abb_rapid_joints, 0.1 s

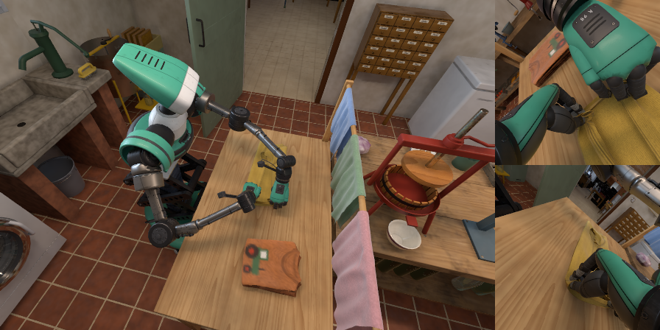R joints 46 45 -25 106 94 -85 -53, 479 -144 824, 0 15 -99, -1 99 15, 0, tips 14 37 125, 22 48 125, 4 51 125, -12 47 122, -27 49 109. L joints 98 -10 -82 35 99 -71 -49, 601 -142 825, 0 16 -99, 0 99 16, 0, tips 15 -37 125, 22 -51 126, 4 -51 126, -12 -47 122, -28 -49 109. Torso joints 155. Base. Camera 566 -710 1732, -11 64 -76, 97 23 5
T_ROB_R: MoveAbsJ [46.1,44.9,-25.5,105.8,93.9,-85.3,-52.7], vmax, fine, tool0;
T_ROB_R: g_MoveTo 0.0;
T_ROB_R: Set_thumb [13.6,37.0,125.3];
T_ROB_R: Set_index [22.0,48.2,125.0];
T_ROB_R: Set_middle [4.2,50.9,125.5];
T_ROB_R: Set_ring [-12.2,47.0,121.6];
T_ROB_R: Set_little [-27.2,48.9,109.3];
T_ROB_L: MoveAbsJ [98.1,-10.1,-81.6,35.1,99.4,-71.1,-48.5], vmax, fine, tool0;
T_ROB_L: g_MoveTo 0.0;
T_ROB_L: Set_thumb [15.2,-36.8,124.9];
T_ROB_L: Set_index [22.1,-50.9,125.9];
T_ROB_L: Set_middle [4.1,-51.2,125.8];
T_ROB_L: Set_ring [-12.5,-47.2,122.0];
T_ROB_L: Set_little [-28.0,-48.6,109.5];
Set_torso [154.9];
Set_base [0.0,0.0,0.0];

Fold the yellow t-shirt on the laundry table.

T_ROB_R: MoveAbsJ [48.4,44.2,-25.6,106.3,94.3,-86.6,-50.2], vmax, fine, tool0;
T_ROB_R: Set_thumb [18.6,71.4,108.4];
T_ROB_R: Set_index [18.8,30.7,116.1];
T_ROB_R: Set_middle [5.2,41.1,120.5];
T_ROB_R: Set_ring [-12.2,46.7,121.5];
T_ROB_R: Set_little [-27.1,48.9,109.3];
T_ROB_L: MoveAbsJ [99.3,-7.6,-80.5,38.7,99.5,-72.3,-46.9], vmax, fine, tool0;
T_ROB_L: Set_thumb [19.0,-70.2,109.1];
T_ROB_L: Set_index [19.4,-31.3,116.9];
T_ROB_L: Set_middle [4.9,-41.7,120.9];
T_ROB_L: Set_ring [-12.5,-47.8,121.9];
T_ROB_L: Set_little [-27.9,-48.6,109.5];
Set_base [0.2,-0.1,0.0];
